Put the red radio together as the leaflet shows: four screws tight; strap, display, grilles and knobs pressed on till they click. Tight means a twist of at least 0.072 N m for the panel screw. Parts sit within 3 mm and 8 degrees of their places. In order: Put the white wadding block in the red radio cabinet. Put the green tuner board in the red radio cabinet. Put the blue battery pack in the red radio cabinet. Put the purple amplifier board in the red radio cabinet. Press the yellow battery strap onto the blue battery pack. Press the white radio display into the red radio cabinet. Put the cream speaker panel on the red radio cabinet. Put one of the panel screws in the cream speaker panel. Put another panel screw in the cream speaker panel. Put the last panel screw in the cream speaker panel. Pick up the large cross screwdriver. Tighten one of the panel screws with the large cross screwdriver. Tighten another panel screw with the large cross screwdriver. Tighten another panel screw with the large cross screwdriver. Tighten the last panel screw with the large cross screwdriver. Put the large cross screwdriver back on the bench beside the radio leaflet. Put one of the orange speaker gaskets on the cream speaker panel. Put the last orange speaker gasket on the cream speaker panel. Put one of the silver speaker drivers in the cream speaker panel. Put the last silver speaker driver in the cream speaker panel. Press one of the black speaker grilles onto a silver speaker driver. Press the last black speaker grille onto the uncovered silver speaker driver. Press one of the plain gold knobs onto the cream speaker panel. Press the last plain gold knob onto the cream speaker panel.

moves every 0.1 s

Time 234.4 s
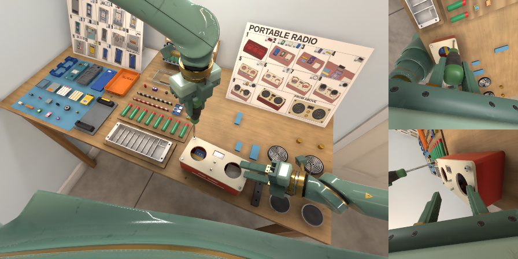C558 R538637299419543541538590480049e630569245 L502601331500600500582500558029e444506318

L500501500
L500502500
L500505500
L500506500
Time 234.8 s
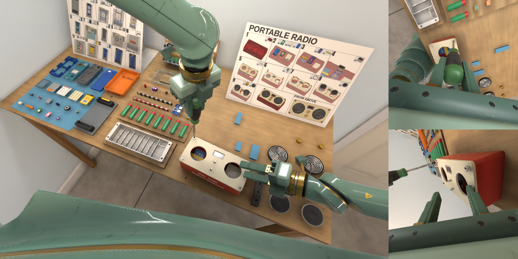C558 R538637299419543541538590480049e629569245 L502603331500600500582500558029e444507319

L499504502
L498503502500503500500
L498503502500521500500
L498503502501542500500
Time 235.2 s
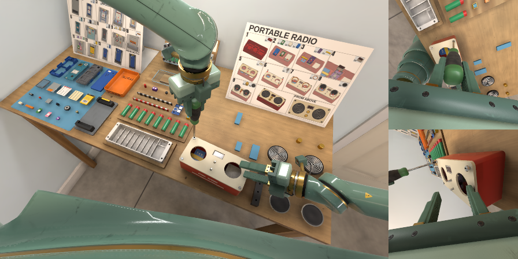C558 R538637299419543541538590480049e629569245 L502603331500600500589500546029e443509320

L499503502501552500500
L500503502501553500500
L500503502501553500500
L500503502501553500500
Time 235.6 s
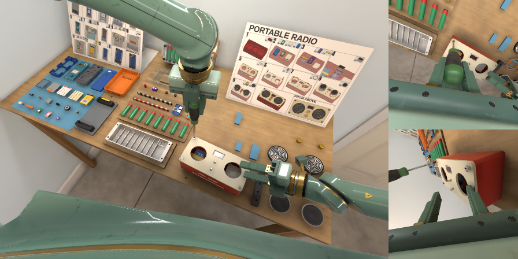C558 R538637299419543541538590480049e629569245 L501603331500600499595500470029e438517322

L501502501501553499500
L501502501501553499500
L501502501501554499500
L501502501500553499500
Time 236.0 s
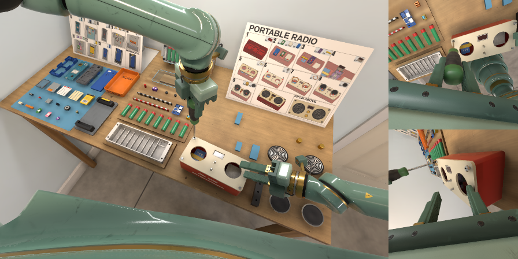C558 R538637299419543541538590480049e630568245 L501603331499600500544500410029e435524323

L501502501500553499500
L502502501500553498500
L502502501500553498500
L502502500500553498500
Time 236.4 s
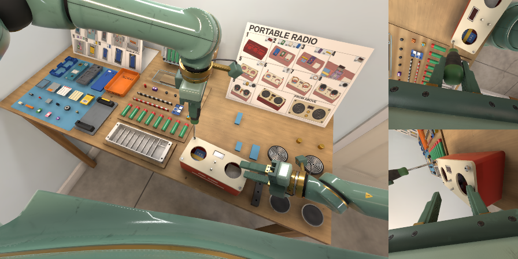C558 R538637299419543541538590480049e630568245 L501603332499600500467499406029e433531324

L502502500500553498500
L502502500500553498500
L501502499500553498500
L501502499500554498500
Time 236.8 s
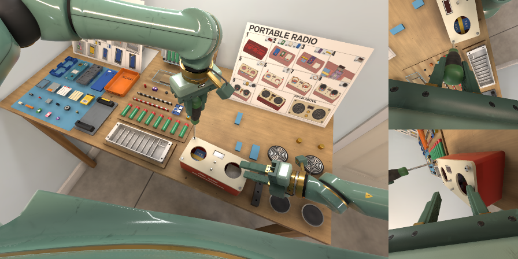C558 R538637299419543541538590480049e630568245 L501604332499600501409499459029e432537324

L502502500500553499500
L502502500499553499500
L501502500500553499500
L501502499500553499500
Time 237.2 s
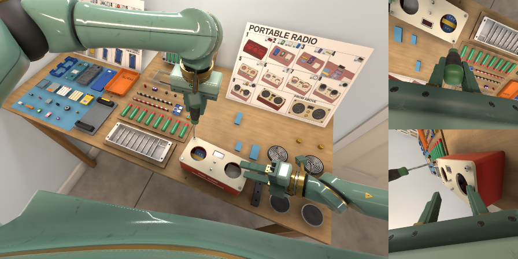C558 R538637299419543541538590480049e629569245 L501604332499600501407499537029e431543323

L501502499500553499500
L500501500500550499500
L500496500500531499500
L500492500500508499500
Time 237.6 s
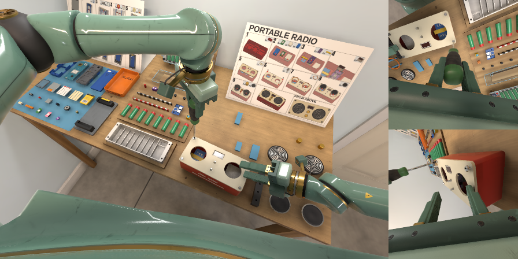C558 R538637299419543541538590480049e630568245 L501603332500600501449499586029e430548323

L501493500500480499500
L500497500500458500500
L500499500500449500500
L500500500500448500500
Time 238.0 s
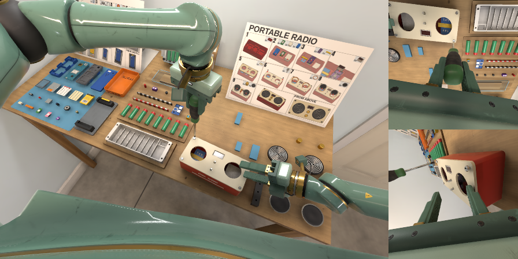C558 R538637299419543541538590480049e629569245 L502601331500600501413500549029e430543323

L499500500499448500500
L499500500499448500500
L500499501500448500500
L500499501500448500500
